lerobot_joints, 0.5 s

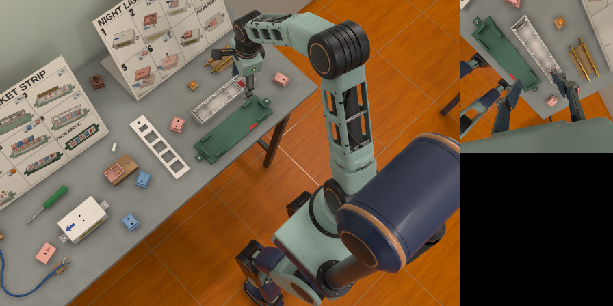R joints 19 32 6 107 -5 42 -77, 491 -114 130, 0 0 -100, 93 -38 0, 76. Torso joints 386. Base. Camera 26 489 1467, 23 -29 -93, -69 -72 6
{"j1.pos": 18.9, "j2.pos": 31.8, "j3.pos": 6.5, "j4.pos": 106.8, "j5.pos": -5.4, "j6.pos": 41.8, "j7.pos": -77.2, "grip.pos": 55, "t1.pos": 385.9, "forward.pos": 0.0, "left.pos": 0.0, "turn_left.pos": 0.0}

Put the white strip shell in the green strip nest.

{"j1.pos": 18.3, "j2.pos": 38.5, "j3.pos": 10.2, "j4.pos": 102.4, "j5.pos": -10.2, "j6.pos": 39.8, "j7.pos": -87.8, "grip.pos": 55, "t1.pos": 386.0, "forward.pos": 0.1, "left.pos": 0.0, "turn_left.pos": 0.0}
